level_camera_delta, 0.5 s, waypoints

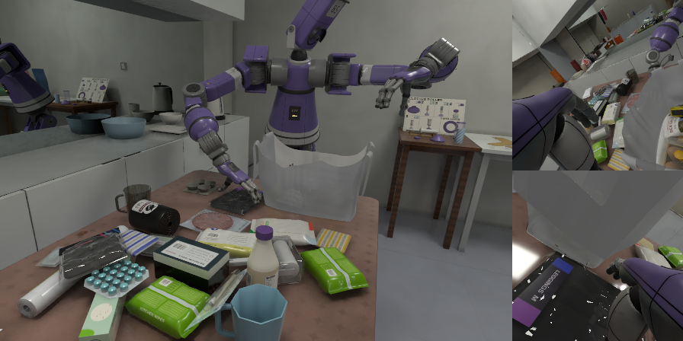R -47 449 1046, 2 100 5, 88 1 -47, 96, tips 15 -36 106, 21 130 107, 4 130 108, -13 130 105. L 412 100 960, -24 97 -10, 89 26 37, 83, tips 15 2 125, 21 -96 125, 3 -96 125, -13 -96 122. Base. Camera 465, 1 31 95, 100 -4 0

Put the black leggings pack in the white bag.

R500514500500500500500t501528516i499481509m500490504r500494505 L500499501500500500501t500499500i500500500m500500500r500500500 B500500500
